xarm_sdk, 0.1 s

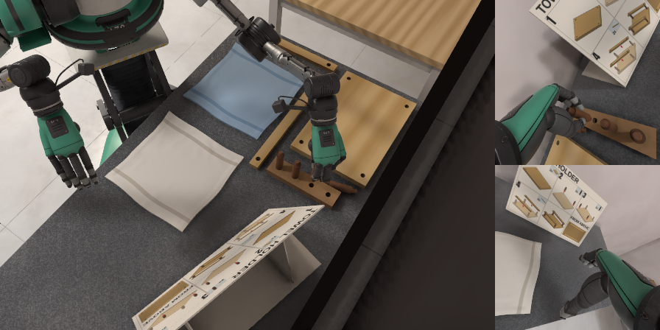R 456 -198 213, 0 0 -100, 100 0 0, 96, tips 15 -12 123, 21 106 124, 4 106 125, -13 107 122, -28 104 102. L 665 296 98, 0 0 -100, -96 29 0, 12, tips 15 -34 124, 24 -61 125, 6 -60 125, -10 -43 56, -22 -41 51. Base. Camera 1093 -113 1077, -46 23 -86, 46 89 0
right.set_servo_cartesian([455.8, -198.3, 213.2, -179.9, 0.0, 89.9])
right.set_gripper_position(850)
right.move_thumb(15.0, -11.9, 123.1)
right.move_index(21.1, 105.6, 124.2)
right.move_middle(4.0, 106.2, 125.3)
right.move_ring(-12.5, 106.7, 121.6)
right.move_little(-28.2, 104.3, 102.2)
left.set_servo_cartesian([664.8, 296.3, 97.8, -180.0, 0.1, -106.8])
left.set_gripper_position(105)
left.move_thumb(14.9, -33.9, 123.9)
left.move_index(23.7, -61.3, 125.1)
left.move_middle(5.6, -60.2, 124.8)
left.move_ring(-9.9, -43.3, 55.6)
left.move_little(-21.7, -41.4, 51.0)
base.move(0.0, 0.0, 0.0)

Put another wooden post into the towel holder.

right.set_servo_cartesian([455.8, -198.4, 213.2, -180.0, 0.0, 89.9])
left.set_servo_cartesian([664.2, 296.8, 102.0, -180.0, -0.1, -106.6])
left.set_gripper_position(0)
left.move_thumb(16.7, -45.7, 120.0)
left.move_index(22.1, -53.5, 122.3)
left.move_middle(5.5, -55.2, 122.8)
left.move_ring(-10.0, -43.6, 55.4)
left.move_little(-21.3, -41.4, 50.9)
